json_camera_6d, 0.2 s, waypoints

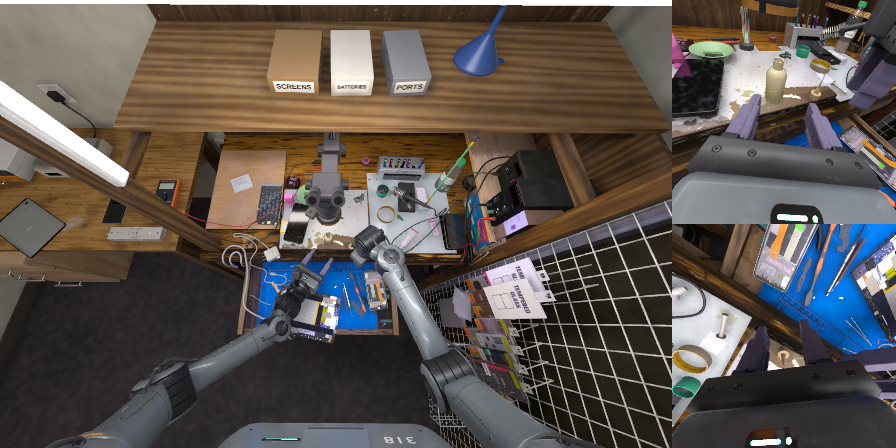R 95 122 894, 0 36 93, -71 66 -25, 44. L -53 120 902, 49 -68 54, 86 47 -18, 62. Base. Camera 1017, 0 -36 -93
{"right": {"position": [0.095, 0.122, 0.894], "rotation": [0.703, 0.662, -0.260, -0.711, 0.655, -0.254], "gripper": 0.044}, "left": {"position": [-0.053, 0.120, 0.902], "rotation": [0.138, -0.555, -0.820, 0.862, 0.475, -0.176], "gripper": 0.062}, "base": [0.000, 0.000, 0.000]}

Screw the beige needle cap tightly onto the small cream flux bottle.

{"right": {"position": [0.092, 0.109, 0.902], "rotation": [0.703, 0.662, -0.258, -0.711, 0.656, -0.254], "gripper": 0.044}, "left": {"position": [-0.062, 0.105, 0.909], "rotation": [0.134, -0.556, -0.820, 0.862, 0.474, -0.180], "gripper": 0.062}, "base": [0.000, 0.000, 0.000]}
